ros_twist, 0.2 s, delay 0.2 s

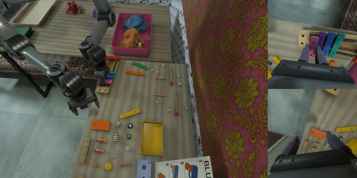R 533 32 945, 0 0 -100, 0 100 0, 94. L 355 167 878, 0 1 -100, -85 53 1, 24. Base. Camera 929 107 1618, -50 22 -84, 41 91 0

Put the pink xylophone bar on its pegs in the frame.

right_twist: {linear: {x: 0.000, y: 0.000, z: 0.000}, angular: {x: 0.00, y: 0.00, z: 0.00}}
right_gripper: {position: 0.094}
left_twist: {linear: {x: -0.001, y: -0.005, z: -0.008}, angular: {x: 0.00, y: 0.00, z: 0.00}}
left_gripper: {position: 0.000}
cmd_vel: {linear: {x: 0.000, y: 0.000}, angular: {z: 0.00}}
